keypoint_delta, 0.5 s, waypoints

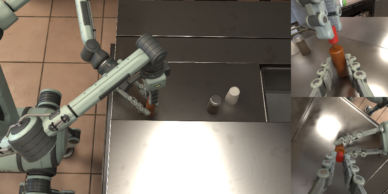R 13 1053 518, 0 100 0, -35 0 94, 16. L 6 1134 524, 73 30 -62, -65 0 -76, 26. Camera 1182, 0 90 44, 100 0 0

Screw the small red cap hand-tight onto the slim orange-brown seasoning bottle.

R500514500489501513511500486 L500500500516499520483499481
